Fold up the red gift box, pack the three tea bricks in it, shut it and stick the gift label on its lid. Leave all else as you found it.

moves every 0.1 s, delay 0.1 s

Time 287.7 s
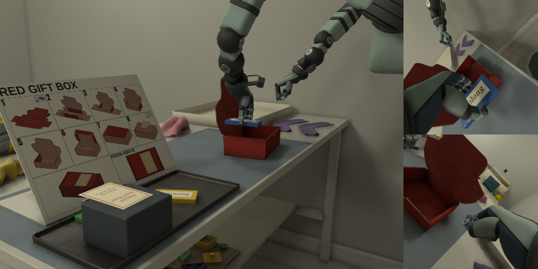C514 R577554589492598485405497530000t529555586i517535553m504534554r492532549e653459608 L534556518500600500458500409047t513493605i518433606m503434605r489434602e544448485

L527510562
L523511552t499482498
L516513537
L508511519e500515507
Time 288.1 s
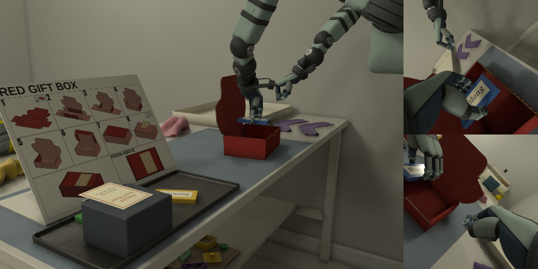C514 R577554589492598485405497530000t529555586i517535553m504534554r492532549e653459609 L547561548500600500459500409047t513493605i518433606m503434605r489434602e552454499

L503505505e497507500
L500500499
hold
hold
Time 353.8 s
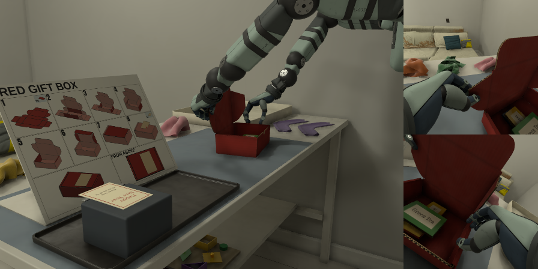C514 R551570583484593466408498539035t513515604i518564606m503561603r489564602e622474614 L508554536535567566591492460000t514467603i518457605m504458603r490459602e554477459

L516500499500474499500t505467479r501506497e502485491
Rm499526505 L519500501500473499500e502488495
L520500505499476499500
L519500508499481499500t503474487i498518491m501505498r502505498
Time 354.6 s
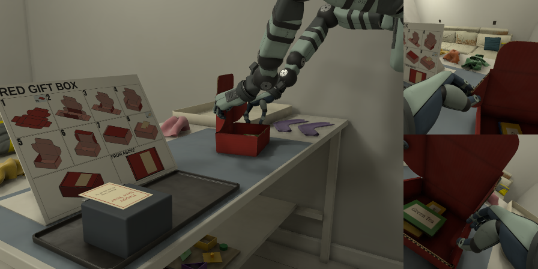C514 R551570583484593467408498540035t513515604i517564606m503561603r489564602e622474614 L519552536493567574599493515000t514469604i517454606m503457604r490461602e555468458

L514501524t499499499m500499499r500498500
L508502527t498498499i500505497m500496500r500496500
L500503527t498501498i501502496m500492501r500493500
L492503523t499508500i501490498m500488502r500488500
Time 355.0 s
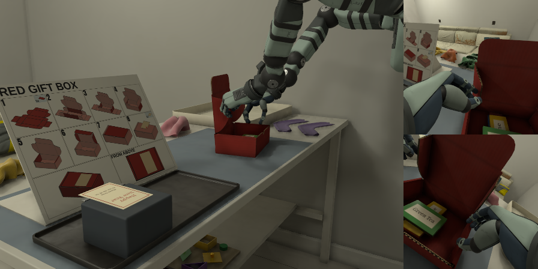C514 R551570583484593466408498540035t513515604i517564606m503561603r489564602e622474614 L525552544493567574599493515005t514471604i517452606m503456603r489458602e555469464

L489502519t499507500i501488498r501491500
L488503515t500504501i500489499r500491500
L490502510i500491501
L493501505m501499500
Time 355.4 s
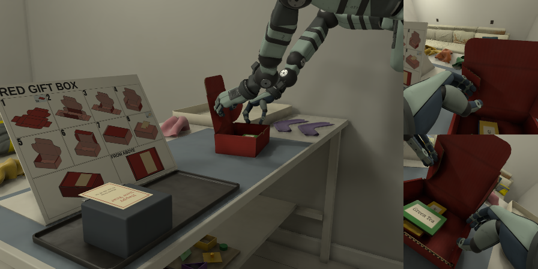C514 R551570583484593466408498539035t513515604i517564606m504562603r489564602e622474614 L522553552494567574599492514021t513478604i518445602m503445605r490446602e555471471

Rm498525505
L497501500i500497502
hold
Li500498502
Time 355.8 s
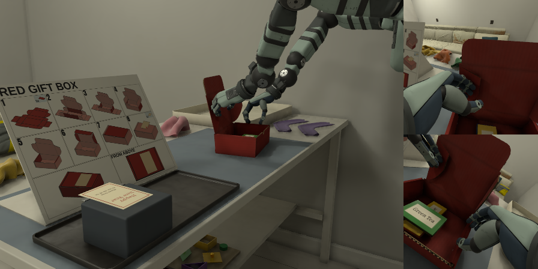C514 R551570583484593466408498539035t513515604i517564606m504562603r489564602e622474614 L520553554494567574599492515024t513478604i518441604m504444605r489443602e555472472

Rm498524505
Li500499501
hold
L500502499i500500501
L506500493500504499500
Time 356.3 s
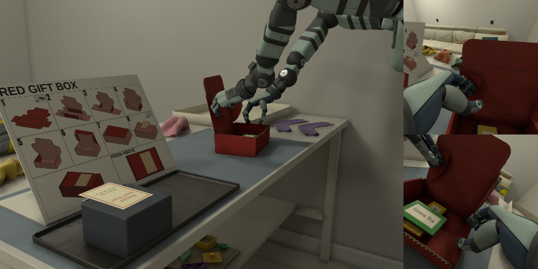C514 R551570583484593466408498539035t513515604i517564606m504561603r489564602e622474614 L520553553494567574599492515023t513478604i518441606m504444605r489443602e555472472

L511499485500508499500
L510499479500509500500i500500499
L506501477500510500500
Rm498523505 L500502479500512500500
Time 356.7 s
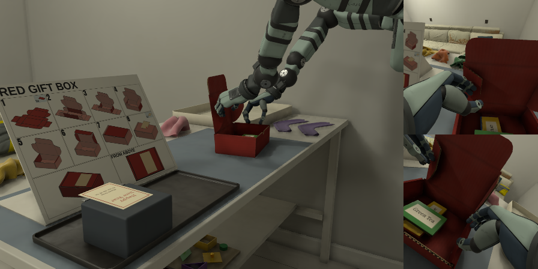C514 R551570583484593466408498539035t513515604i517564606m504561603r489564602e622474614 L524553548501567574600492506023t513478604i518442606m504444605r489443602e555469466

L495501481500513500500
L491500482500514500500i500501500
L490500484500513499500i500501500
L493501490500508499500
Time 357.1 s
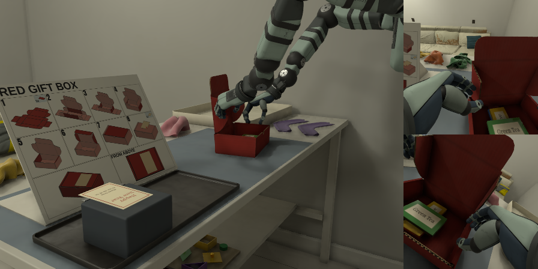C514 R550570583484593466408498539035t513515604i517564606m503561603r489564602e622474614 L524553539514567573599493487023t513478604i518442605m504444605r489443602e555468457

L496501497500503500500
hold
hold
hold
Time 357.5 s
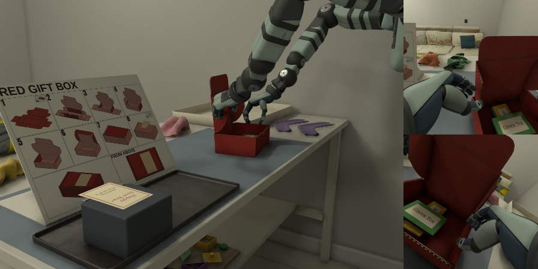C514 R550570583484593466408498539035t513515604i517564606m503561603r489564602e622474614 L522553536520567572598492480023t513478604i518443605m504444605r489443602e555468455

hold
Rm498522505 L503499490500504499500t500504500i500496500m500496500r500496500
L507497481499508499500t500502500i500498500m500497500r500497500
L509490479493509507500t500505500i500496500m500495500r500495500
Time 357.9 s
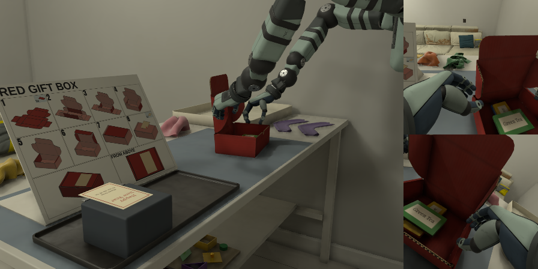C514 R550570583484593466408498539035t513515604i517564606m503561603r489564602e622474614 L523553535522567571597492478024t513479604i518442605m504443605r489442602e555468453

L511484483486508516500t500503500i500497500
Rm498522506 L511482494481505524500e509465508
L511483502478502528500e509466524
L510484506478500530500
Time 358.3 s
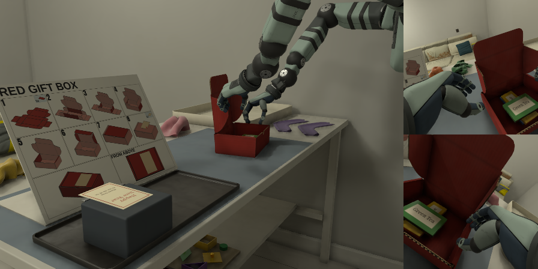C514 R550570583484593466408498539035t513515604i517564606m503561603r489564602e622474614 L528546528509585552594511467033t513483604i518438605m504438605r489438602e558457451

L509484508479499531500
Rm499522505 L505484514483499530500
L500483522488499529500
L494482534496499527500e505513552
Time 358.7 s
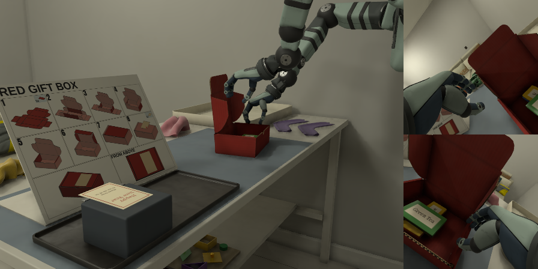C514 R550570583484593466408498539035t513515604i517564606m503561603r489564602e622474614 L530539531468591527583541461033t513483604i518438605m504438605r489437602e563446469

L488481545505499524500
L484481550510500522500
L482481548511500521500
L482484544511500520500
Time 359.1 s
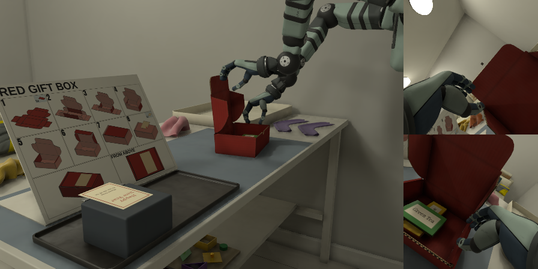C514 R550570583484593466408498539035t513515604i517564606m504561603r489564602e622474614 L524530550439572532563569466033t513483604i518438605m504438605r489437602e564454488

L483491538509499517500
L485502526506500511500
L488511515503500505500
Rm498523505 L490515506
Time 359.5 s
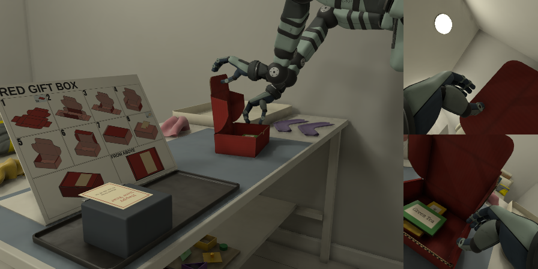C514 R550570583484593466408498539035t513515604i517564606m504561603r489564602e622474614 L517527564425554539547584474033t513483604i518438605m504438605r489437602e567464500

L492516502501500500500
Rm497523505 L494512500
hold
hold
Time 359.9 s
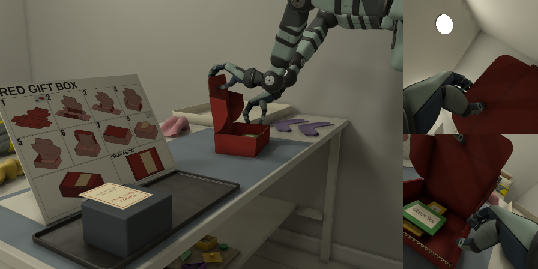C514 R550570583483593466408498539035t513515604i517564606m504561603r489564602e622474614 L514532565425553539547585475033t513483604i518438605m504438605r489437602e568469504

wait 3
L498502499
hold
Rm498522505
hold
Lt499501500i500501500
Lt499499500i500499500m500501500r500501500
L502501498t500495500m500504500r500504500
L506500496t500494500m500506500r500506500
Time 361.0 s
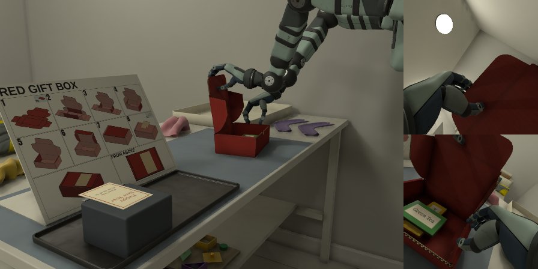C514 R550570583483593466408498539035t513515604i517564606m503561603r489564602e622474614 L514533565425553539547585475033t513483604i518437605m504438605r489437602e568470504

L508500495t500491500m500508500r500508500
L507500496t500496500m500505500r500505500
L507502497t500496500m500505500r500499500
L507504497t500496500m500505500
